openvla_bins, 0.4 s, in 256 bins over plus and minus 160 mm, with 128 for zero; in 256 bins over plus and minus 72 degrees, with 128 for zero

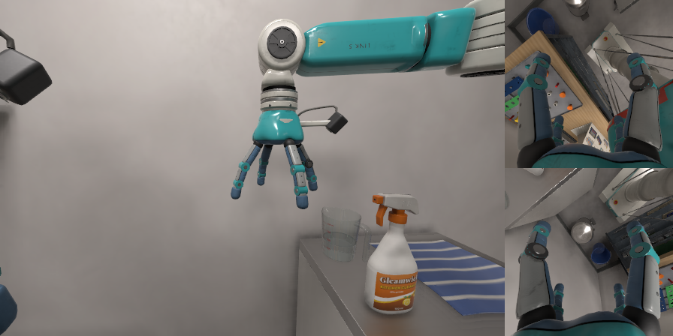R 42 35 326, 0 99 14, -94 5 -34, 126, tips 0 -73 123, 72 0 123, 0 72 123, -72 0 123. L -177 62 51, 0 99 14, 94 -5 34, 126, tips 0 73 123, 73 0 123, 0 -73 123, -73 0 123. Base. Head -20 8. Camera 1254, 0 -99 -14

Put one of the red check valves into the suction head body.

128 128 128 128 128 128 255 128 128 128 128 128 128 128 128 128 128 128 128 128 128 128 128 128 128 255 128 128 128 128 128 128 128 128 128 128 128 128 141 127 129 128 128
